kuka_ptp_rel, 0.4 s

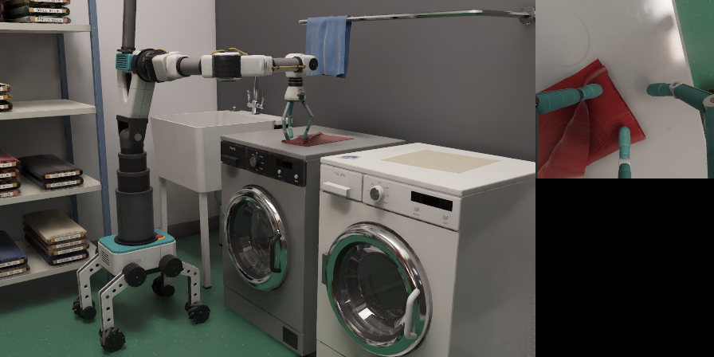R joints 110 83 -104 87 -89 90 53, 478 -533 887, 0 0 -100, -64 77 0, 64, tips 0 -38 199, 33 19 200, -33 19 199. Torso joints 280. Base. Camera -954 -2277 1242, 58 78 -23, 80 -60 0

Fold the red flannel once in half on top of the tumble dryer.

PTP_REL {A1 -1.80, A2 -0.13, A3 -0.50, A4 -2.20, A5 0.08, A6 -2.24, A7 -2.08}
GRIP(63.3)
